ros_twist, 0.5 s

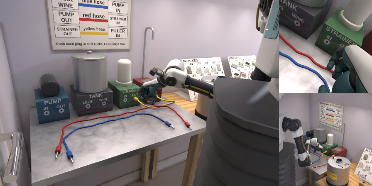R 419 -316 82, 15 18 -97, 84 -55 3, 20, tips 16 22 106, 17 71 108, 6 44 74, -10 40 66, -21 39 59. Base. Camera 188 446 433, 30 -88 -35, -94 -34 6

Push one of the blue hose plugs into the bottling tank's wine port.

twist: {linear: {x: -0.080, y: 0.021, z: -0.019}, angular: {x: 0.08, y: 0.04, z: 1.31}}
gripper: {position: 0.021}
thumb: {thumb_x: 0.000, thumb_y: 0.000, thumb_z: 0.000}
index: {index_x: 0.000, index_y: 0.000, index_z: 0.000}
middle: {middle_x: 0.000, middle_y: 0.000, middle_z: 0.000}
ring: {ring_x: 0.000, ring_y: 0.000, ring_z: 0.000}
little: {little_x: 0.000, little_y: 0.000, little_z: 0.000}
cmd_vel: {linear: {x: 0.000, y: 0.000}, angular: {z: 0.000}}
